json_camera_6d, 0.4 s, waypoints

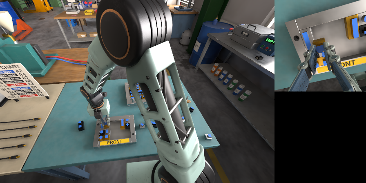R -192 188 658, 0 70 72, 99 -8 8, 17. Base. Camera 702, 0 -69 -72
{"arm": {"position": [-0.192, 0.188, 0.658], "rotation": [-0.113, -0.712, 0.693, 0.994, -0.082, 0.078], "gripper": 0.017}, "base": [0.000, 0.000, 0.000]}

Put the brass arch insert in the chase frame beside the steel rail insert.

{"arm": {"position": [-0.191, 0.205, 0.677], "rotation": [-0.112, -0.712, 0.693, 0.994, -0.082, 0.077], "gripper": 0.008}, "base": [0.000, 0.000, 0.000]}
